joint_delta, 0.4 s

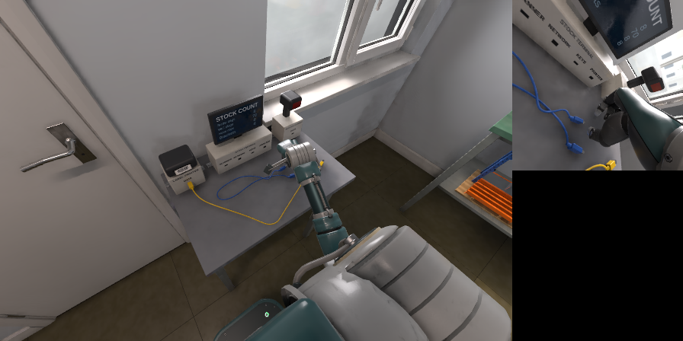R joints 0 19 20 105 6 -66 -7, 491 -436 61, 6 -31 -95, 97 -20 13, 14, tips 15 26 125, 15 67 126, 6 44 74, -10 40 66, -21 39 60. Torso joints 719. Base. Head -33 52. Camera 115 -45 673, 52 -33 -79, -55 -84 0

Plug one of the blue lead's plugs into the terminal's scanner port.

R497502494497500508494499t500502500i500500500m500500500r500500499l500500500 B500500500
